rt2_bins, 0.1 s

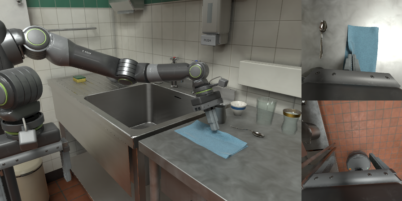R 593 94 992, 0 0 -100, 0 -100 0, 110. L 563 687 935, 41 2 -91, 1 -100 -2, 2. Camera 1058 48 1307, -77 55 -32, 59 80 -3

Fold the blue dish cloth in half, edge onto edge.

0 128 128 128 128 128 128 0 128 121 135 128 128 128 247
